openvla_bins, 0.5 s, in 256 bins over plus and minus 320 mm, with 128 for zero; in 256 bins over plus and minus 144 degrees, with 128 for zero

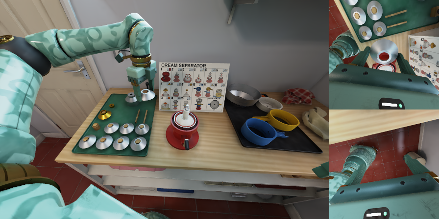R 441 153 266, 0 73 68, 100 1 -2, 110. L -80 -69 463, -1 73 68, 50 -59 64, 76. Base. Head 23 43. Camera 509, 0 -73 -68

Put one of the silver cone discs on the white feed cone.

128 128 128 128 128 128 255 181 138 119 128 127 127 162 128 128 128 128 128
